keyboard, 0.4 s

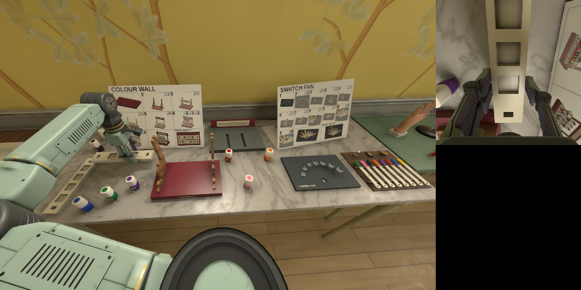R -369 480 413, 0 100 1, -5 -1 100, 49. Base. Camera 548, 0 72 70, 100 0 0

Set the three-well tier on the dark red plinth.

> d18 r66 s46 x9
